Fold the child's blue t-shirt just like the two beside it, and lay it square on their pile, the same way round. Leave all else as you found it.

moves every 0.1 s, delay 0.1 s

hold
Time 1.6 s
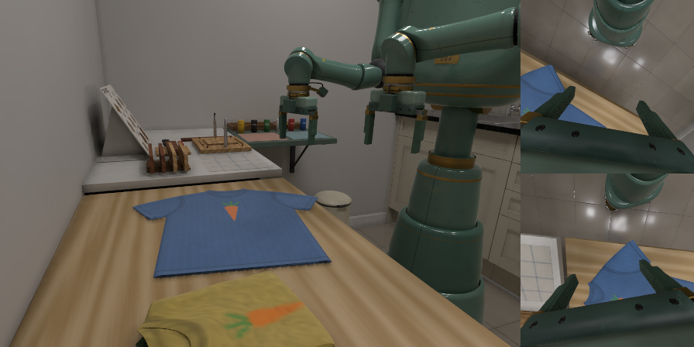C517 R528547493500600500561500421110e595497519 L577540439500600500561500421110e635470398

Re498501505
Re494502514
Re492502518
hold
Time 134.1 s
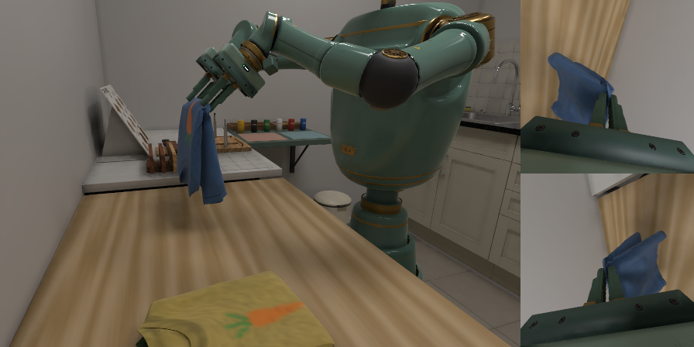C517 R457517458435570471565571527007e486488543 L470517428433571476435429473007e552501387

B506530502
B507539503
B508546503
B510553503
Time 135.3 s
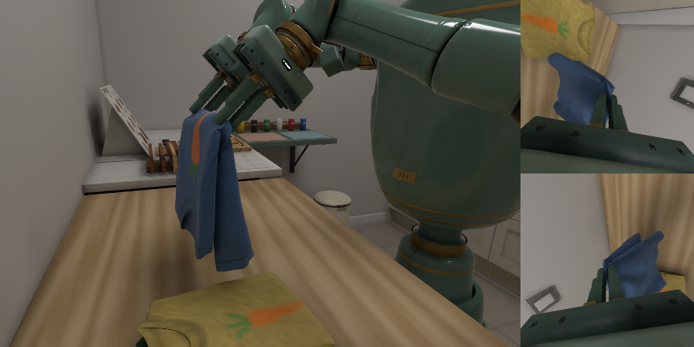C517 R473517388436570470564571529007e499488476 L487517359434571474435429471007e569501322

B510554504
B509547503
B508539502
B506531502
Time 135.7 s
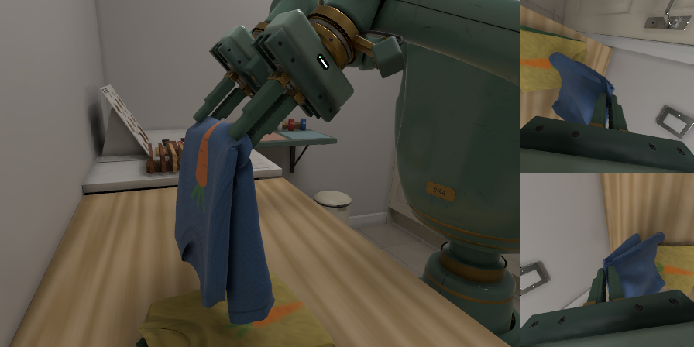C517 R479517361436570469564571529007e505488447 L494517331434571474436429470007e577501294

B504522502
B502512501
hold
hold
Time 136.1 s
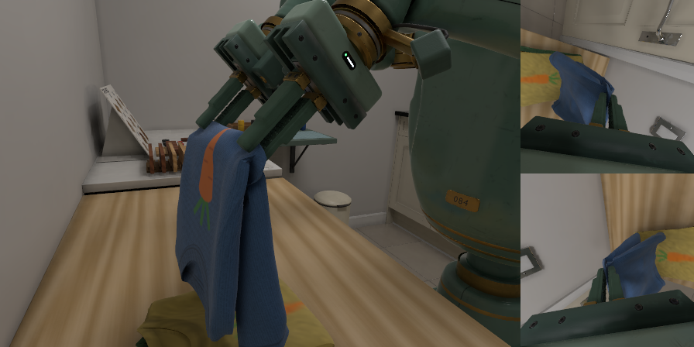C517 R482517352436570469564571530007e506488441 L496517323434571473436429470007e579501287

hold
hold
hold
hold
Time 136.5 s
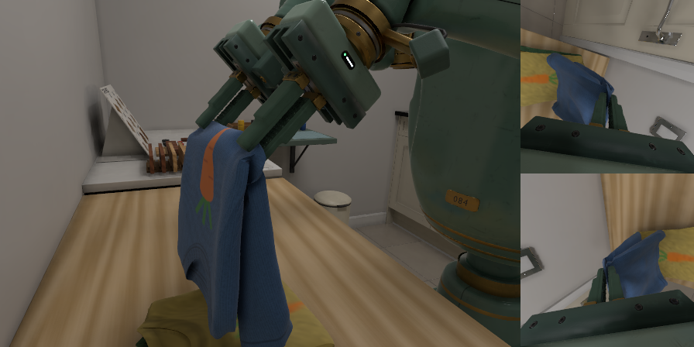C517 R482517353436570469564571530007e506488441 L496517323434571473436429470007e579501288

hold
hold
hold
hold
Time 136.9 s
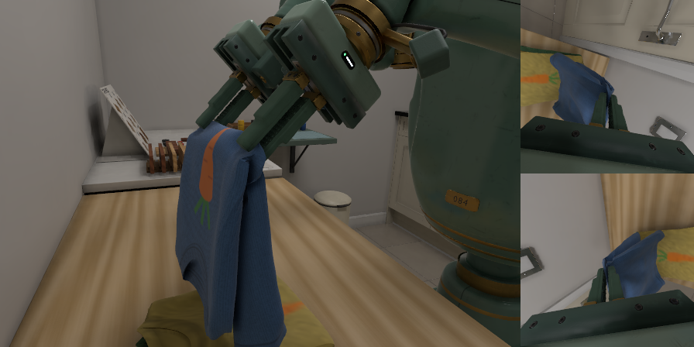C517 R481517353436570468564571530007e506488441 L496517324434571473436429470007e579501288

R497499498 L495499497
R493499495 L490499493
R489500494 L488500493
R487500494 L488500494
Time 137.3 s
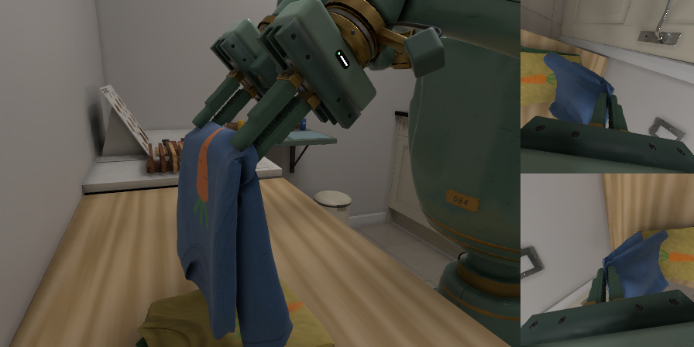C517 R480517352436570469564571530007e506488440 L494517322435571473436429470007e579501288

R486499495 L487500494
R486499494 L487500494
R485500493500499500500 L486500494
R484500492 L484499494
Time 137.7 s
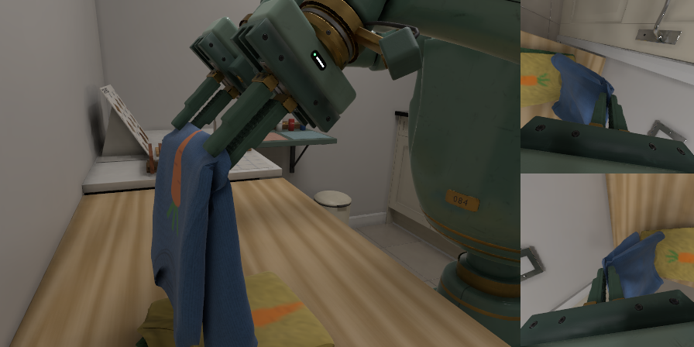C517 R473517349436570469564571530007e507488437 L488518319435571473436429470007e577500290

R484500492 L483499493
R484500493 L483500492
R483501493 L483500492
R482501492 L482500492
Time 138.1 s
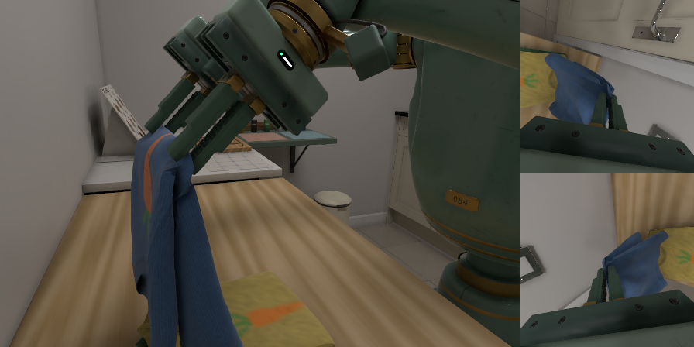C517 R467517345437571468564571530007e507489434 L481518316435571473436430470007e575499292

R481500492 L481501492
R480500491 L480502492
R479502491 L480502491
R479503490 L479503490
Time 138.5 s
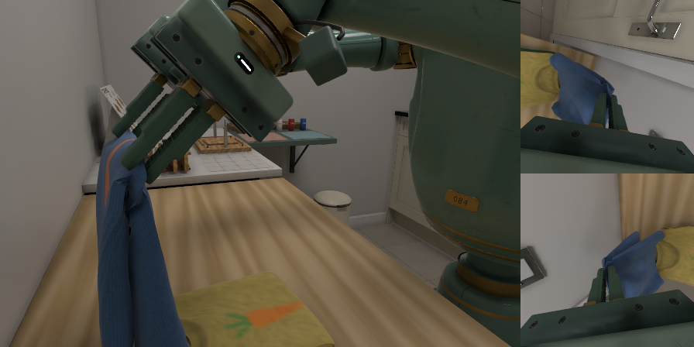C517 R458518342437571468564571530007e508489429 L473519312435571473436430470007e571498296

R480504491 L480503490
R482505492 L481503491
R486506494 L485505494
R489507495 L488508495
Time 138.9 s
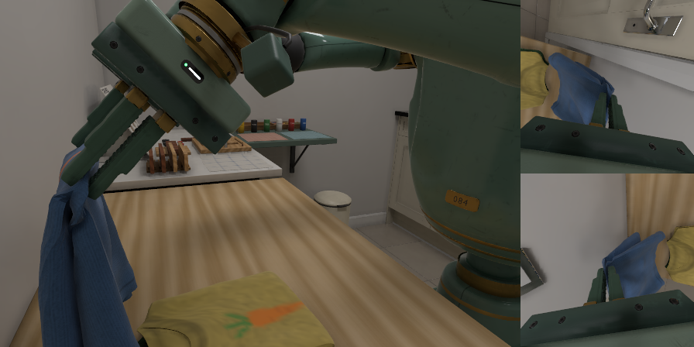C517 R449521337437571468564571530007e511489421 L463521307435571473436430470007e567495302

R491510496 L491511496
R492513497 L493514497
R495514498 L495514497
R499514499 L498513499
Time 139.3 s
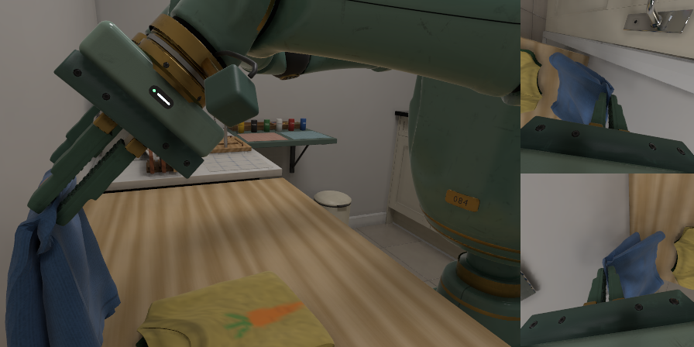C517 R445525335437571468564571530007e512490418 L459525306435571473436429470007e566496305

R504513501 L503513502
R509512503 L508513504
R511509505 L511509505
R512508506 L512506506
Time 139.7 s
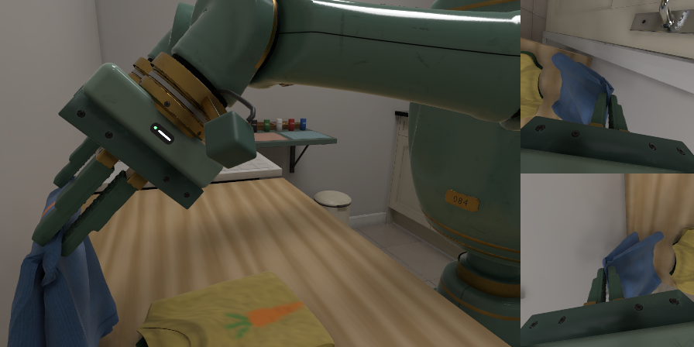C517 R446531336437570468564571530007e512494418 L460531306434571473436429470007e566499305

R514505507 L514504506
R516502507e495500514 L516504506
R516502507e496500514 L517503506
R515502506 L516502507
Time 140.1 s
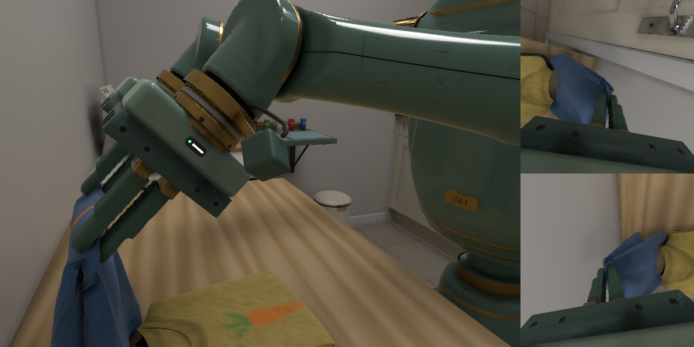C517 R453534339436570468563571530007e510496426 L466534309434570473436429470007e571504299

R515503506 L515503507
R514504507 L514503506e506503492
R514504506 L513504506
R513503506 L513504506
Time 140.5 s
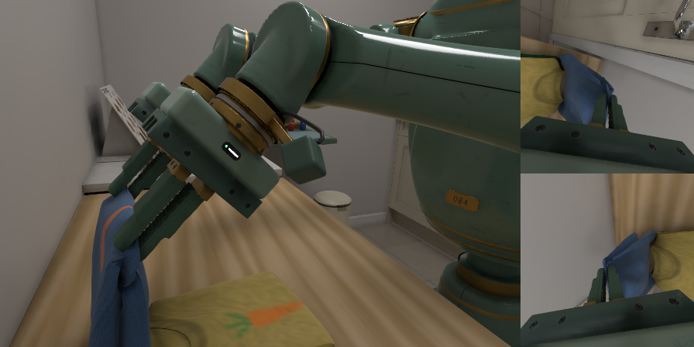C517 R459535342436570468563571530007e509498430 L472535312434570473436429470007e574506296

R512504505 L513505506
R511505505 L512504505
R511505504 L511504505
R511504505 L510504505
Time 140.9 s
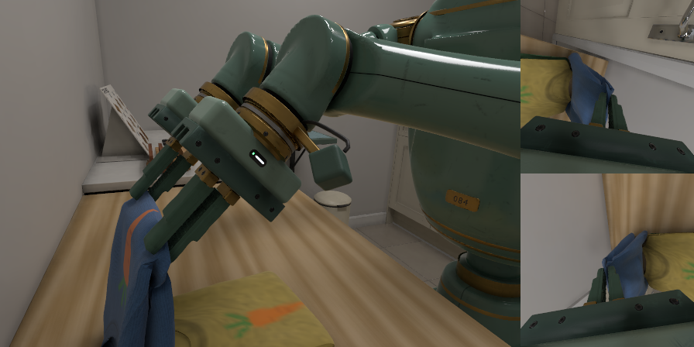C517 R463537344436570468564571530007e509499433 L478537314434570473436429470007e577509294

R509504505 L509504504
R508505505 L509504503
R508504504 L508504503
R507503503 L507504503
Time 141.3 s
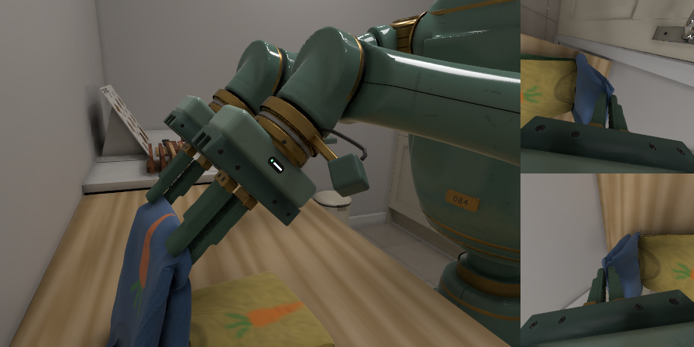C517 R467540346436570468564571530007e509501436 L481540316434570473436429470007e579511293

hold
hold
R501499500
hold
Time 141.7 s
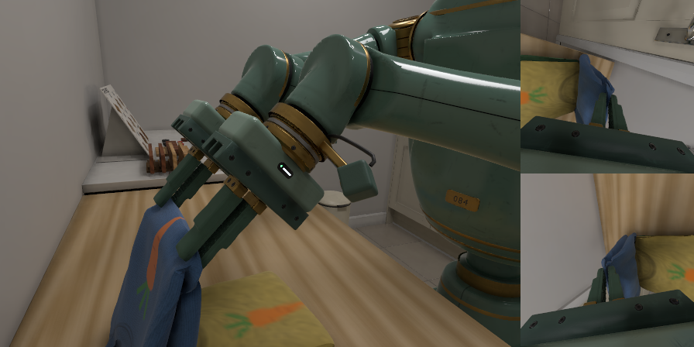C517 R468540346437570468564571530007e509501436 L482540316434571473436429470007e579511293

hold
hold
hold
R504502501 L505502501
R508504503 L509504503
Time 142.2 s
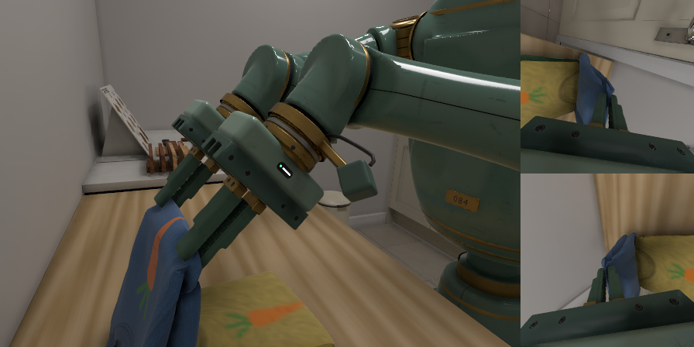C517 R469541346437570468564571530007e509502436 L483541317434571473436429470007e580512292

R511506504 L512506504
R512507505 L513508504
R514509506 L513509505
R515510507 L514509506
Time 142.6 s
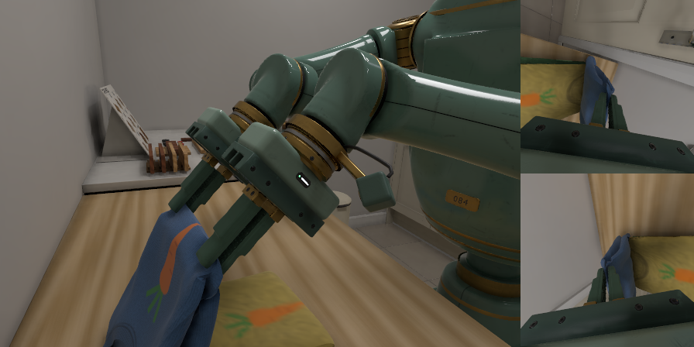C517 R473543348436570468564571530007e509503438 L487544318434570473436429470007e582514291

R515510506 L515510506
R515511506 L516511507
R516512507 L516512508
R516513507 L516512508
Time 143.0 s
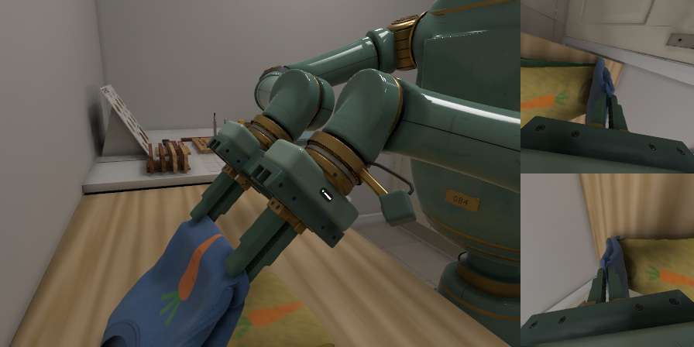C517 R480549351436570468564571530007e510507441 L495549322434570473436429470007e586518290

R517514508 L517513507
R517513507e502506505 L516513506e508507497
R517513507 L516514506e507507498
R515513507 L515514506e507508499
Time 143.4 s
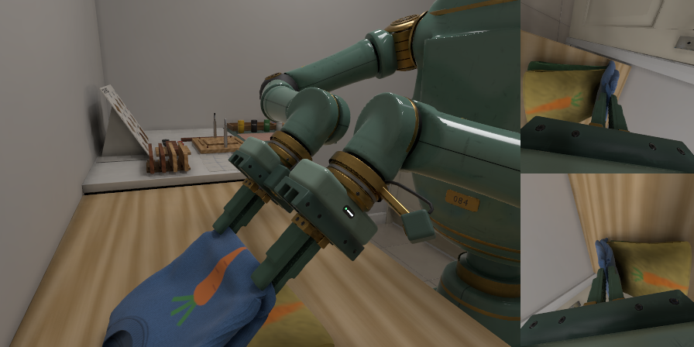C517 R487554354436570468563571530006e511510443 L500554324434570473436429470007e589521290

R515514507 L515514507e508509500
R514513506 L514513507e508508501
R513513505 L513513506
R512513505 L512512506
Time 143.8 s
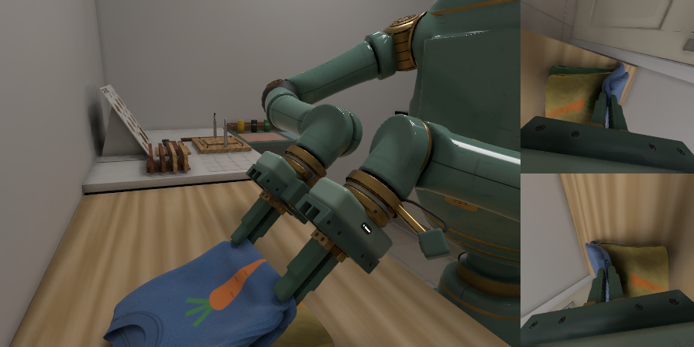C517 R492560357436570468563571530006e513514445 L506560327434570473436429470007e592525289

R511511504 L511512505
R509510504 L510511504
R508509503 L509510504
R507508503 L508508504
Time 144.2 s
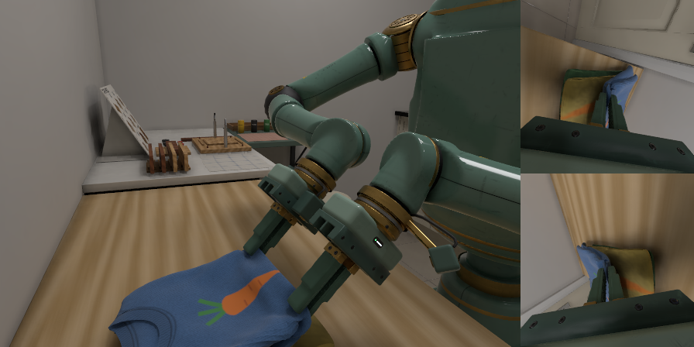C517 R497565359436570468563571530006e515518446 L511566329434570473436429470007e596529290

R505505502
hold
L500500500
hold
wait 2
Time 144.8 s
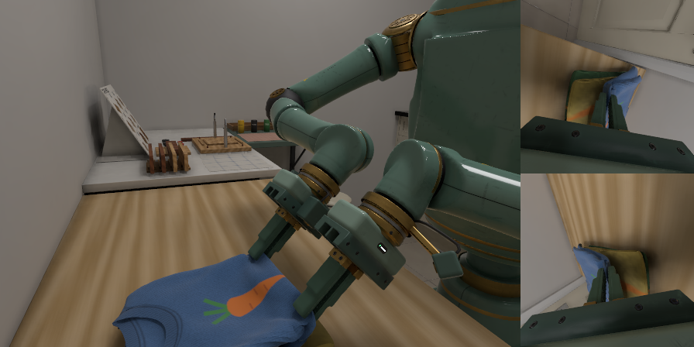C517 R498566359437570468564571530006e515519447 L512567330434571473436429470007e596529290

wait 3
R504501502 L504502501
R508503503 L508504503
R511505504 L511505504
R512506505 L511505505
R511508505 L511507505
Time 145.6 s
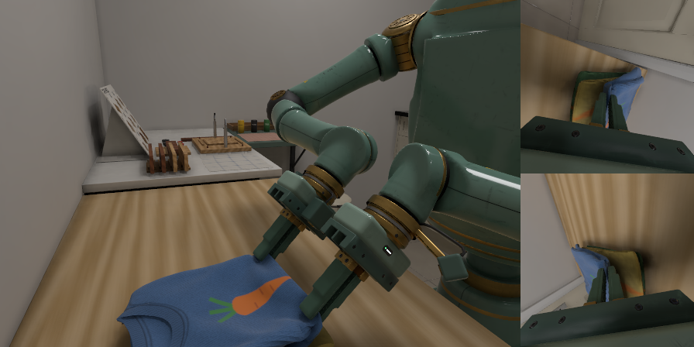C517 R501568361436570468563571530006e516520447 L515568331434571473436429470007e598531290

R510508504 L510508505
R509507504 L509507504
R508507504 L508507503
R506506503 L506506502
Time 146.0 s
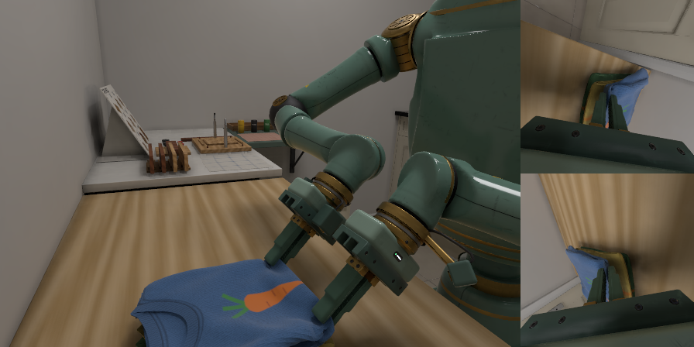C517 R505571363437570468564571530007e518523449 L519572333434571473436429470007e601533291

R505505502 L504505502
R503503501
hold
hold
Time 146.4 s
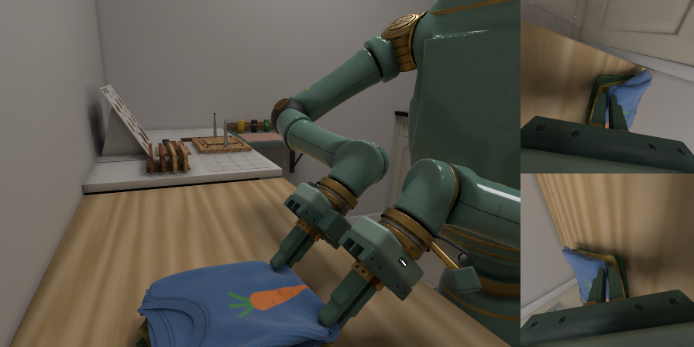C517 R507573363436570468563571530007e518524449 L521574334434570473436429470007e601534291

R500500500500500500509 L500501500500500500509
hold
R500500500500500500514 L501500500500500500515
hold
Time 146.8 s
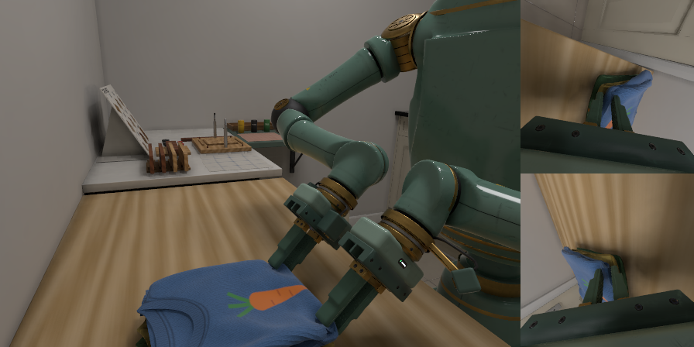C517 R507573363436570468563571530016e518524449 L520574334434570473436429470016e601534292

hold
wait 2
R503497501 L502497501
R506493502 L505493503e499499499
R508491504e498498501 L508490504e499499499
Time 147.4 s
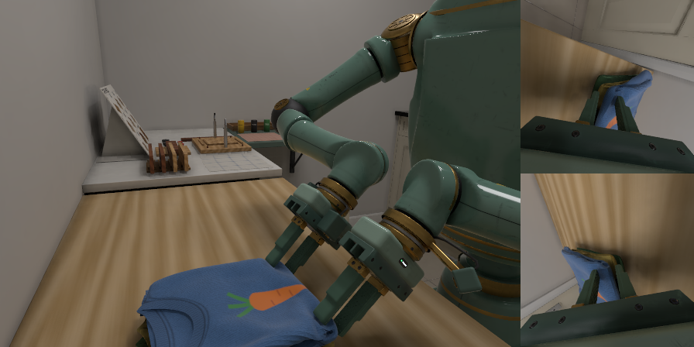C517 R507573364436570468563571530030e519525449 L521573334434570473436429470030e602534291

R510489505 L510489504
R511488505 L511488504
R512488505500500500506 L512487504500499500506
R510488506501500498500 L512487504500500498500
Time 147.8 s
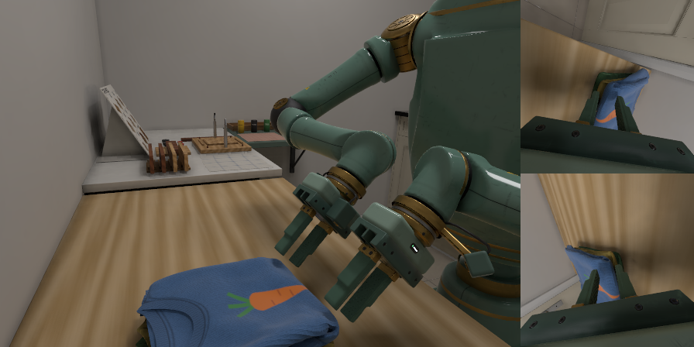C517 R512568366437570468563571530030e518525450 L525568336434570473436429470031e603535291

R509488507502500495506 L512488504502500495506
R507487508503501493500 L510487502503500493500
R505486508504501492506 L508485501503500492506
R501484507504500492500 L505483499503500492500
